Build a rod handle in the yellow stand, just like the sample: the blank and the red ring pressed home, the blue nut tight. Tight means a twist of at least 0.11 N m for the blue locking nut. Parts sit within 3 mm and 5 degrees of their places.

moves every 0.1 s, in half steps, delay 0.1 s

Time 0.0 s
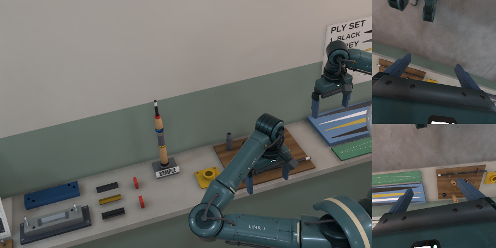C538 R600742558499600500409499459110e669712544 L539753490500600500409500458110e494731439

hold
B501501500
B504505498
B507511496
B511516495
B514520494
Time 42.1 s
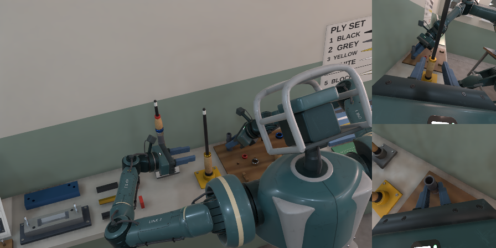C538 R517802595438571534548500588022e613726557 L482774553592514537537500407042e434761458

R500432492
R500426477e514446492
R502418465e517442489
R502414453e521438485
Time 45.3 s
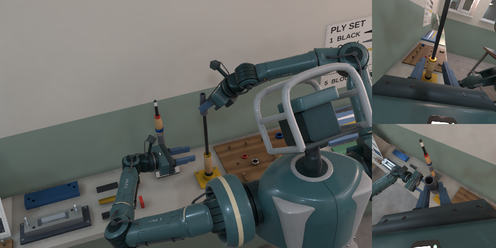C538 R495728559438571533547500588022e604683540 L482774553592514537537500407042e434761458

R501606499
R501606499
R500606500e474534517
R500602500e474538517
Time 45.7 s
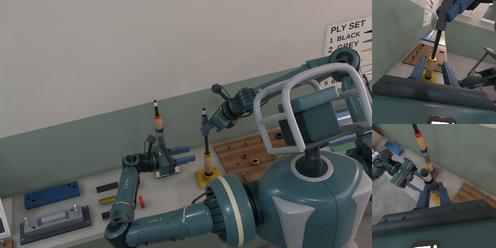C538 R496753559438571533547500588022e601689544 L482774553592514537537500407042e434761458

R501584499e480540517
R501564499e487536515
R500542500
R500526500
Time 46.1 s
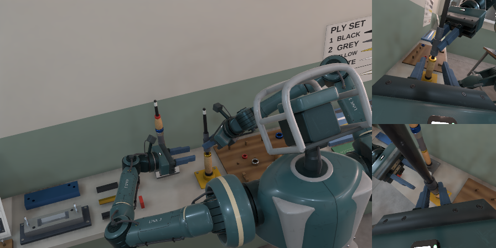C538 R496769559438571533547500588022e597697547 L482774553592514537537500407042e434761458

R500514500
R500508500 L500500500
R500504500
hold
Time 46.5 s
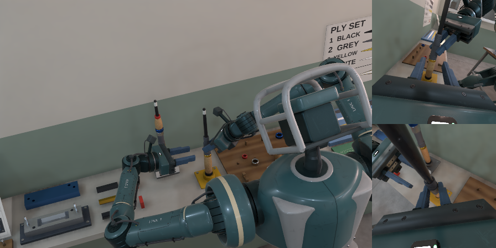C538 R495773559438571533547500588022e596700548 L482774553592514537537500407042e434761458

hold
R500502500500500500518
hold
hold
hold
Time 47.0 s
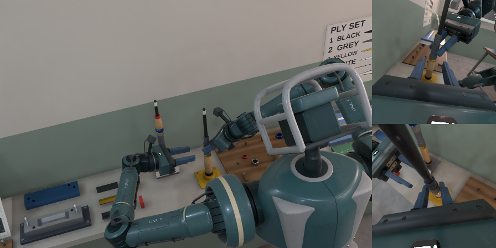C538 R496774559438571533547500588028e596701548 L482774553592514537537500407042e434761458

hold
hold
R513498493
R535494482
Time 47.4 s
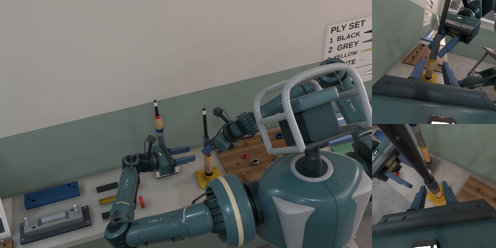C538 R496774559438571533547500588040e596701548 L482774553592514537537500407042e434761458

R558500482500506500504e544490505
R575514494497512497500e551498506
R583534513496518496500e552512510
R583548533494524494497e548522512
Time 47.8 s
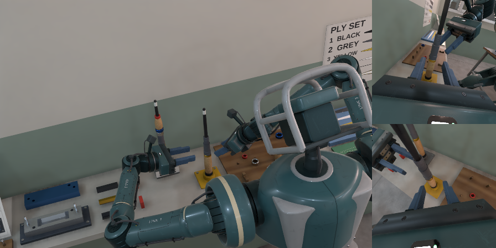C538 R510775557441572537553500585044e605699550 L482774553592514537537500407042e434761458

R580554542493528493500e540528512
R580558544494530491500e540530512
R579556543494528491500e537528509
R576552540494526494500e532524504
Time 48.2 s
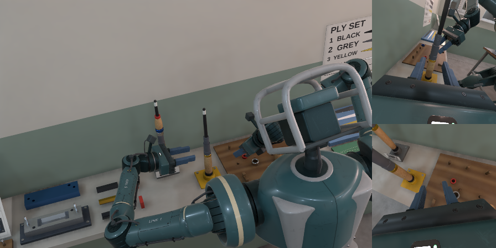C538 R527787566453576545569501572041e615705553 L482774553592514537537500407042e434761458

R562546534496520496500e534532506
R541542522499510496500e534548509
R520528511500504497500e524542507
R508512506e511520503
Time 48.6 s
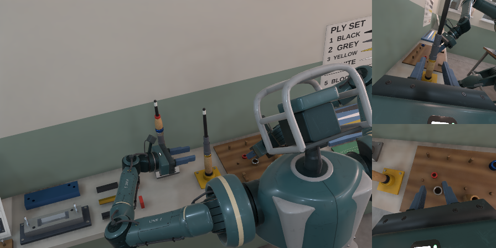C538 R539797572461579548577500563041e623713554 L482774553592514537537500407042e434761458

Re503500500
hold
R499500499
R499512499
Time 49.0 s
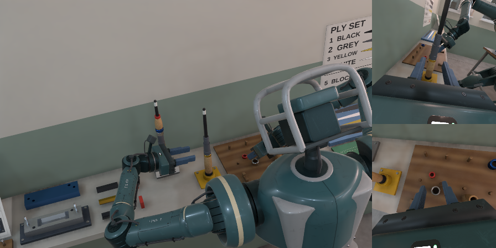C538 R539798573462579548578500563041e624715555 L482774553592514537537500407042e434761458

R497534500
R497544500
R500540500e490528504
R500526500e494516503
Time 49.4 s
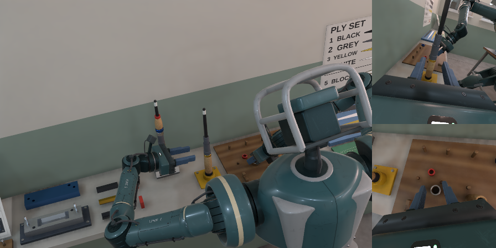C538 R539805573462579548578500563041e622720556 L482774553592514537537500407042e434761458

Re499506501
hold
hold
R500500500500500500480
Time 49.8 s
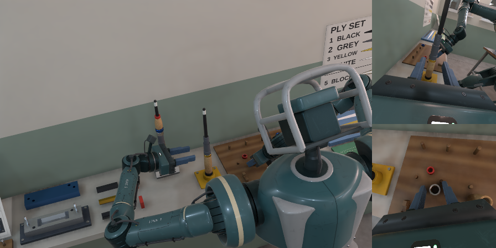C538 R539807573462579548578499563041e622722556 L482774553592514537537500407042e434761458

hold
hold
hold
hold
